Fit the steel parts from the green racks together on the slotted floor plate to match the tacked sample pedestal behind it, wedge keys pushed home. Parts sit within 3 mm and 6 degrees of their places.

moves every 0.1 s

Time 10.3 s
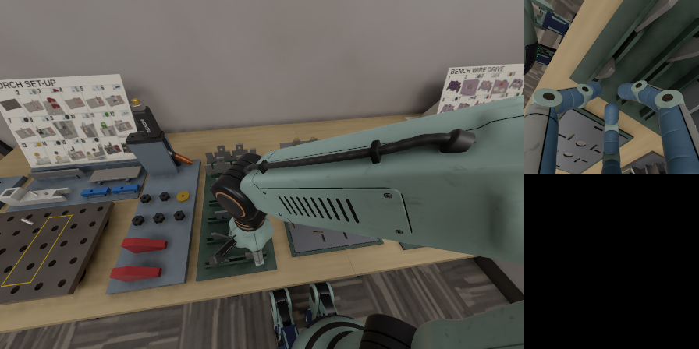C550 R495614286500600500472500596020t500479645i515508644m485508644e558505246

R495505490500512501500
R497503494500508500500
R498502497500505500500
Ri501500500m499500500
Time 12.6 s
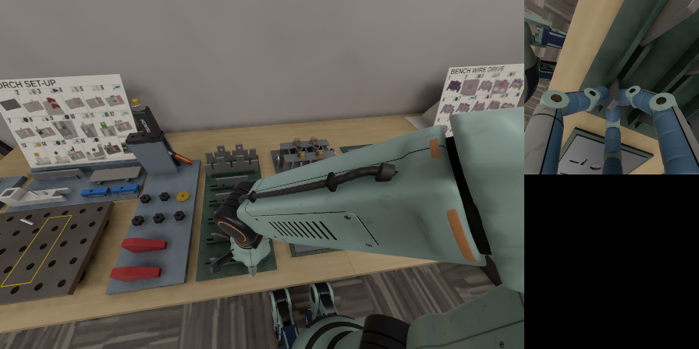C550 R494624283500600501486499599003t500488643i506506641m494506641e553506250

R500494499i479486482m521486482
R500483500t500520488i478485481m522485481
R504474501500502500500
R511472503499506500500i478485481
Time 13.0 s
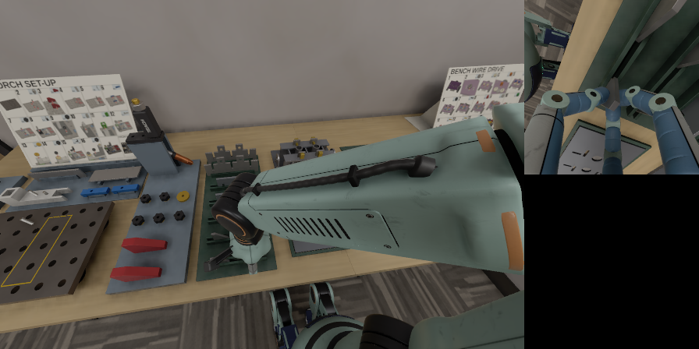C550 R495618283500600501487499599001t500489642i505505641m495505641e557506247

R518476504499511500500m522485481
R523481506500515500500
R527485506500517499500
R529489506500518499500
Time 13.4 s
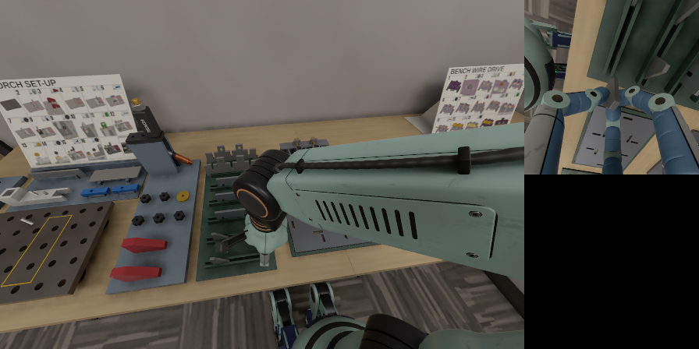C550 R504609285499600500507500600001t500489643i505505641m495505641e565505239

R529493507500518500500
R529495507500518500500
R528496507500518499500
R528497507500518499500
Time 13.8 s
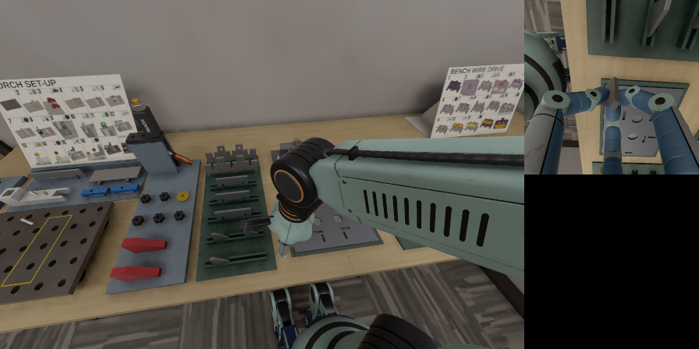C550 R517607288499600500534501594001t500489643i505505641m495505641e568506229

R529498507500518499500
R529499506501518499500
R528500506501517499500
R528500507500517499500
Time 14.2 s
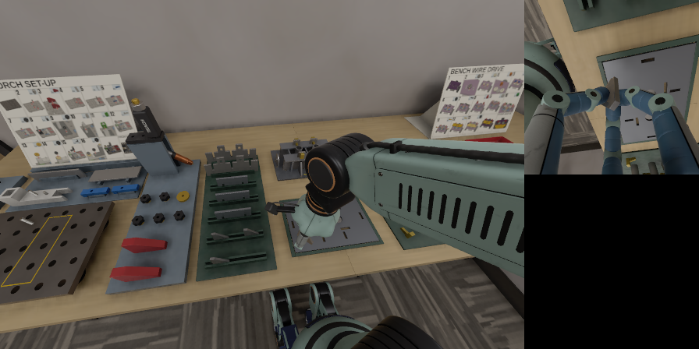C550 R529606291499600500558500581001t500489643i505505641m495505641e565506221

R528501507500518499500
R528503507500518499500
R528504506500517499500
R528505506500517499500
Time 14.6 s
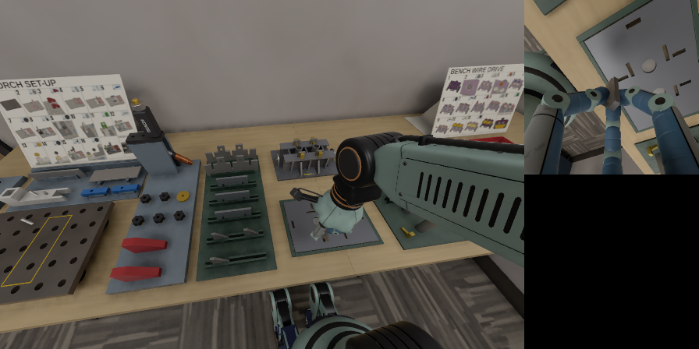C550 R541607294499600500578501563001t500489643i505505641m495505641e558506218

R529506507500518499500
R528507507500518500500
R528508507501517499500
R528511506500517499500
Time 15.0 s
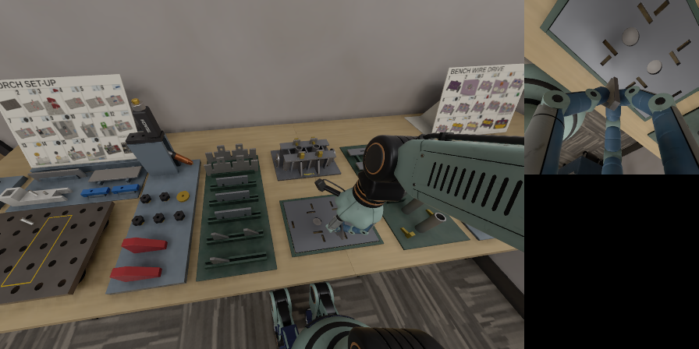C550 R554610297499600500592501539001t500489643i505505641m495505641e550505222

R527515506500517499500
R526519507500516499500
R521521505500512499500
R511521503501507499500
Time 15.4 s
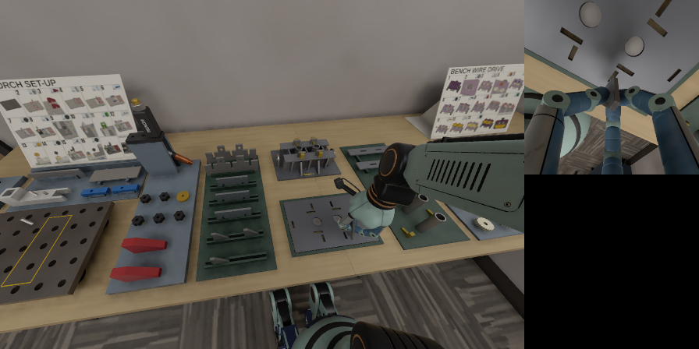C550 R565618300499600499598501517001t500489643i505505641m495505641e547505232

R504517501501503499500
R501508500
R500501500500500500500
hold
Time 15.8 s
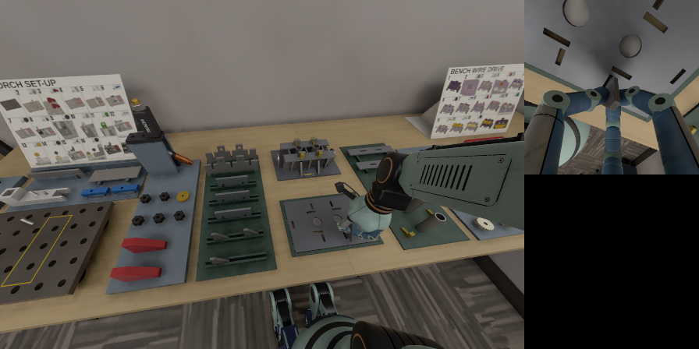C550 R566623300500600500599500514001t500489643i505505641m495505641e548505236

hold
R499501500
R498501500
R498502500
R499503500
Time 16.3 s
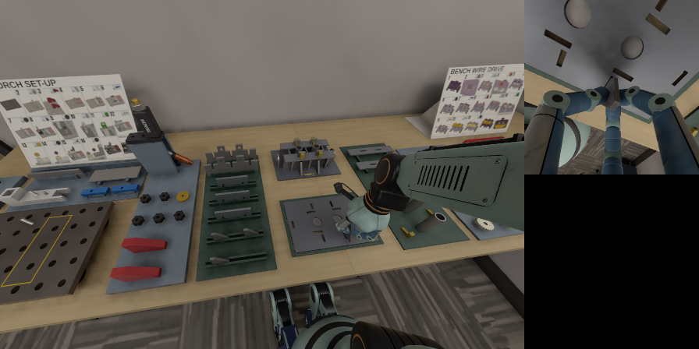C550 R565623300500600500599500514001t500489643i505505641m495505641e548505236

R500503500
R500503500
R500504500
R500504500
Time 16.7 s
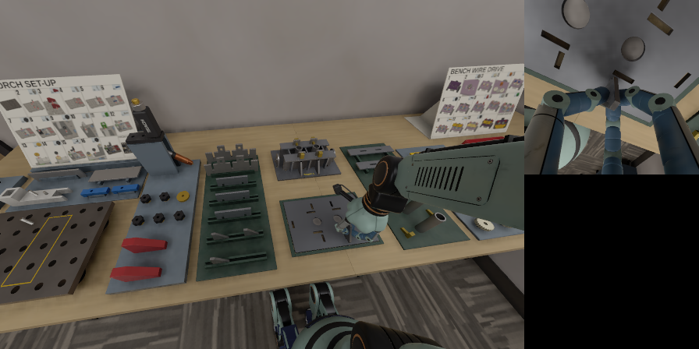C550 R565625300500600500599500514001t500489643i505505641m495505641e548505237

R500503500
hold
hold
R500500501
hold
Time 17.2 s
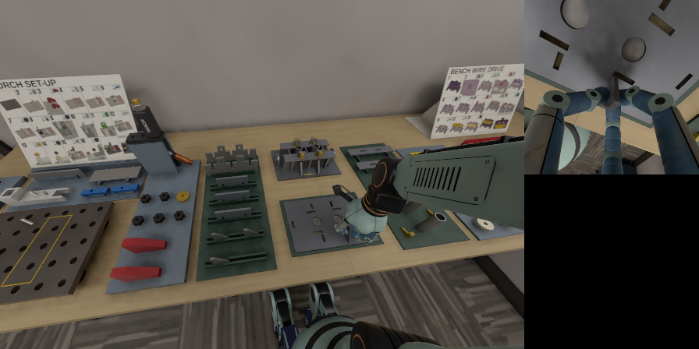C550 R565626300500600500599500514001t500489643i505505641m495505641e548505238

R500500500
Rt500515491i483488486m517488486
Rt500505497i494496496m506496496
R500498500t500499500i501500500m499500500
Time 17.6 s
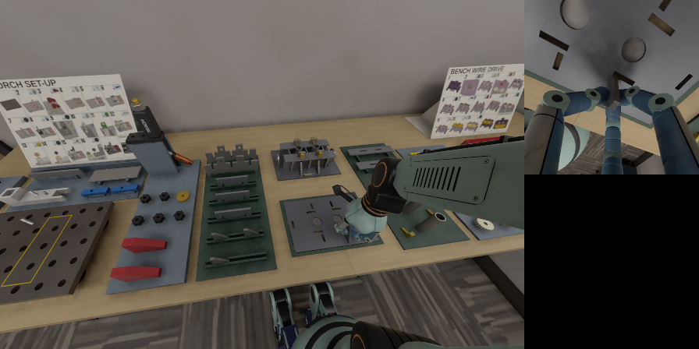C550 R565626300500600500599500514002t500489643i506505642m495505642e548505238

R500489500t500499500i501501500m499501500
R499479500
R495473499500497500500t500499500i502501500m498501500
R489472500500493500500t500497500i502501500m498501500
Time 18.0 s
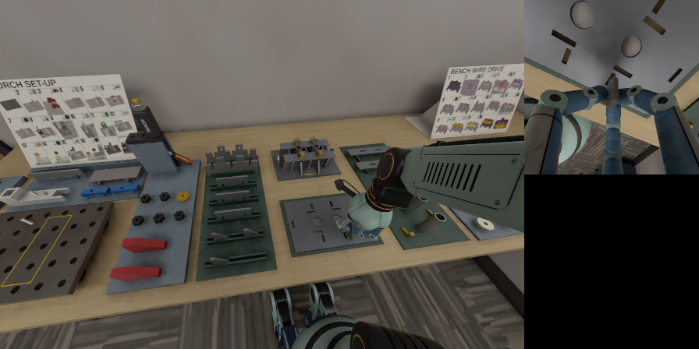C550 R564618300500600500599500516007t500486643i508507642m493507642e547505232

R482478500500489500500
R476485500500486500500i504502501m496502501
R473490499499483500500t500496502i507503503m493503503
R471492499499482500500t500495502i508503503m492503503
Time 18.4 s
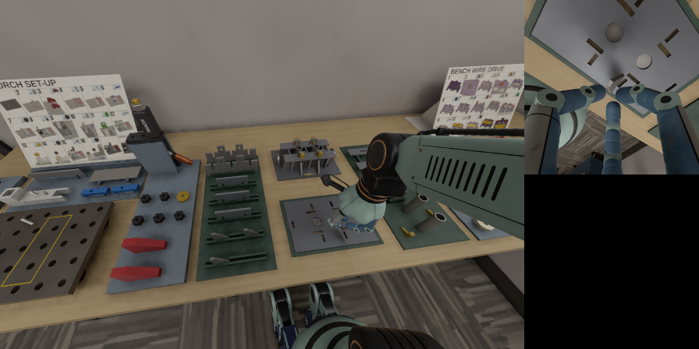C550 R555610300501600500593499537014t500483644i511509643m489509643e550505224

R471494500500483501500t500495502i507502503m492502503
R471496500500482501500t500497502i505501502
R471498500500482501500t500498501m497501501
R471499500500482501500i502501501m498501501
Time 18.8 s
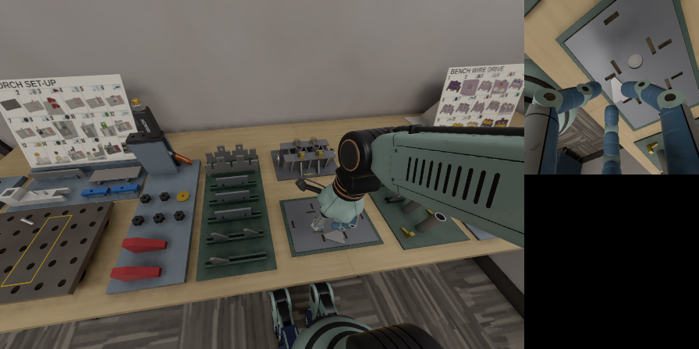C550 R542608300501600501580499560027t500478646i518511646m481511646e556505224

R472499499499483501500t500499500
R472500499499483501500
R471501500500483501500
R471501500500482501500
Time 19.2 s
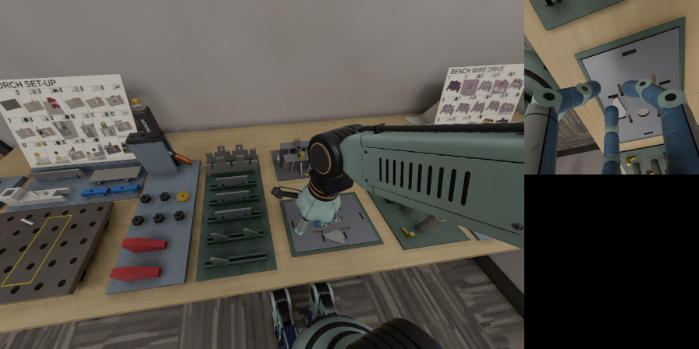C550 R529608299500600500562500579029t500477646i519511647m480511646e560505229

R471502500500482500500
R471502500500483500500
R471503499500483501500
R472503500500483501500
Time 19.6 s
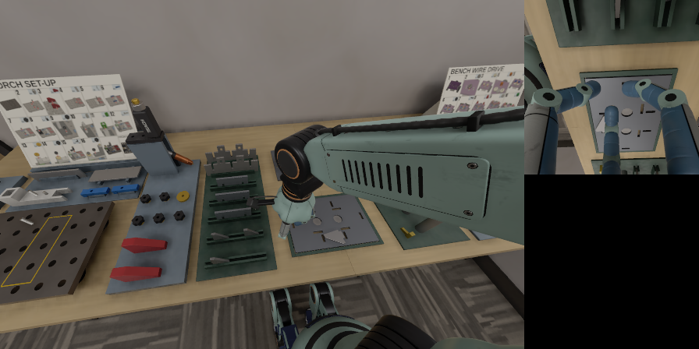C550 R517609299501600500538499592029t500477646i519511647m480511646e561505237

R472503500500482501500
R472504499499482501500
R471505499500483501500
R472506500500483501500
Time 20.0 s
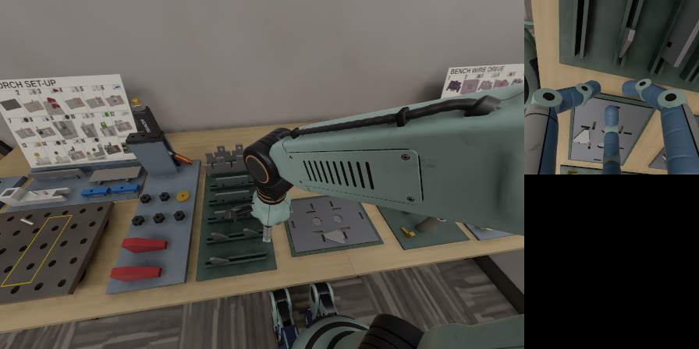C550 R504611299500600500512500599029t500477646i519511647m480511646e557505245

R473506500500483501500
R475507499500485500500
R480507499500489500500
R486508500500492501500
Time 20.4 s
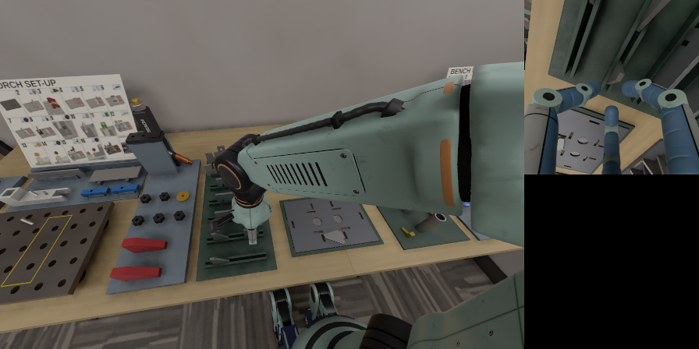C550 R494614298501600500490500599029t500477646i519511647m480511646e551506251

R494505500500495501500
hold
R500500500
hold
R500501500
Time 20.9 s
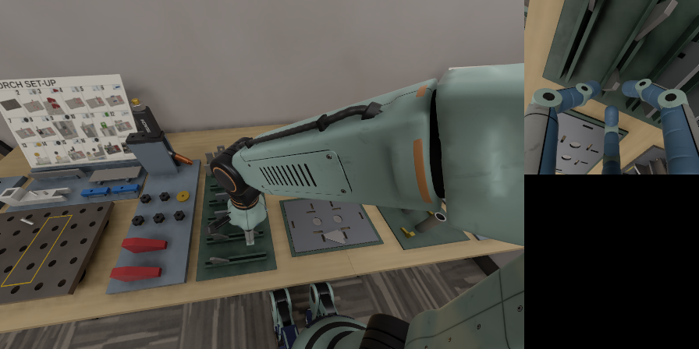C550 R492615298500600500485500599029t500477646i519511647m480511646e550507252

R500509500500501500500
R500518501t500504500i497498500m503498500
R499521501t500507497i491495496m509495496
R500519500t500503500i497498500m503498500
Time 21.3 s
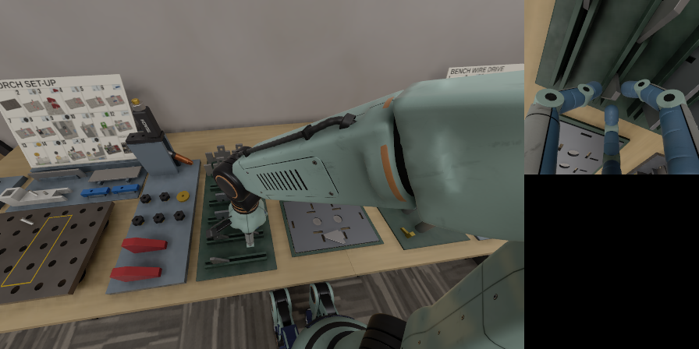C550 R492621299500600500486500599023t500480646i517510646m483510646e547507255

R500512500t500507497i490494495m510494495
Rt500513494i483490490m516491490
Rt500516492i480488487m520489487
Rt500493503i508504504m497501504
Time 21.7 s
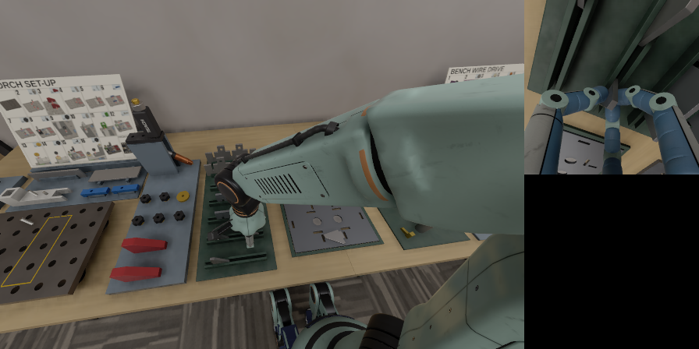C550 R492624299500600500486500599003t500488643i506505641m494505641e546508256

hold
Ri510504505m495501505
Rm500499502
Rm502497501
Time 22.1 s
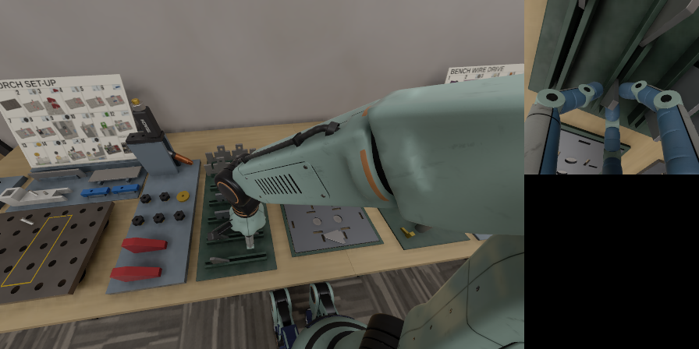C550 R492624299500600500486500599018t500480646i516509646m490507647e546508256

Rm503497500
Rm504496500
Rm505496499
hold
R500501499t500505498i494496497m507495495
Rt500516493i480488488m520487485
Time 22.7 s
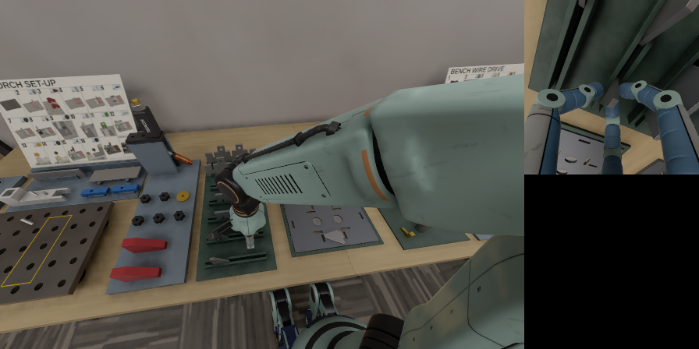C550 R492624299500600501486499599011t500482645i513508645m494506646e546508256

Rt500525486i470482477m530481472
Rt500523486i472484476m530480470
Rm529480471
R500498499i474485478
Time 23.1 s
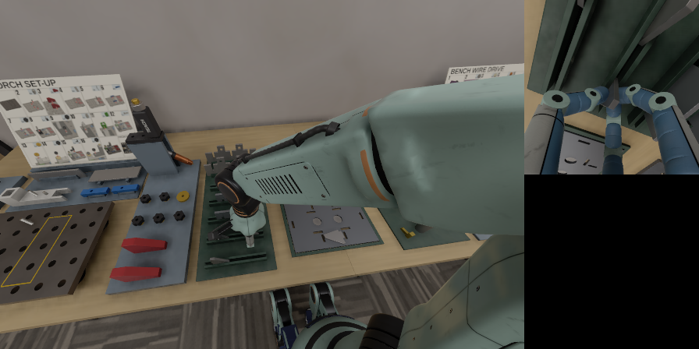C550 R492624299500600501486499599001t500489643i508505642m498505644e546508256

R500489500
R501478501
R507472503500496500500i474485478
R513473505500491500500
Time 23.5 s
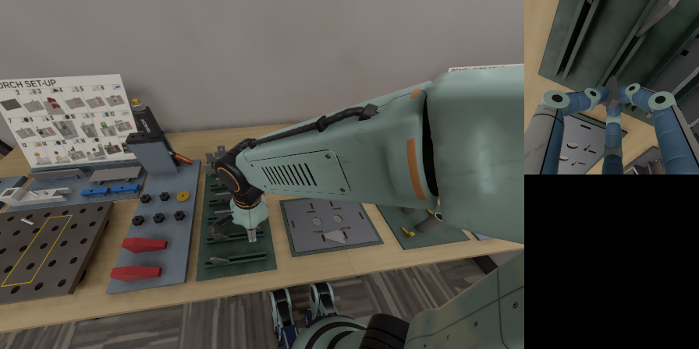C550 R494615300499600501482499598001t500488643i508504642m498504644e550507253

R520478508499487500500
R524483510499484499500
R526488511500483499500
R527491510500483499500
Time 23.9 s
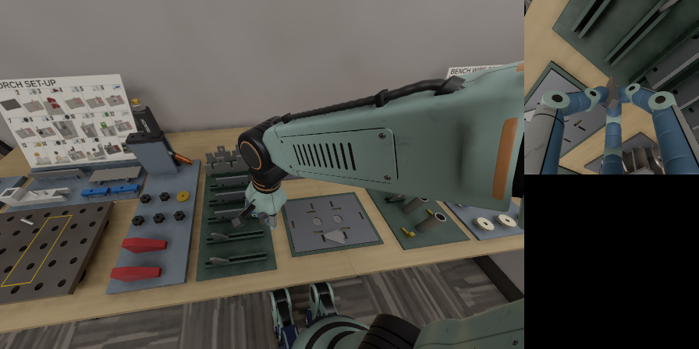C550 R504608304499600500459500591001t500488643i508504642m498504644e555505247

R527493510500483499500
R526495511500482499500
R527497511500482499500
R527498511501482499500
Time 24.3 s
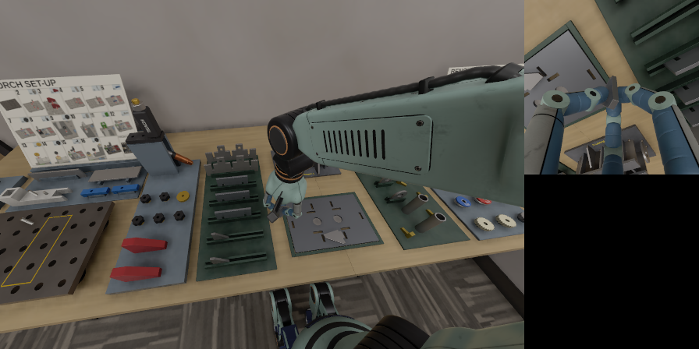C550 R516606309500600500436500577001t500488643i508504642m498504644e556505243

R527498511501482500500
R526499510500482499500
R527500510500482499500
R527501511500483499500
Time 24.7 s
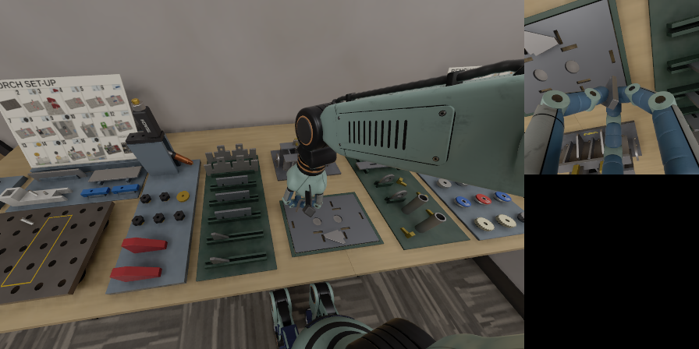C550 R528606314499600500418499557001t500488643i508504642m498504644e555505241

R527502511500483499500
R526503511500482499500
R526504511500482499500
R527505510500482499500
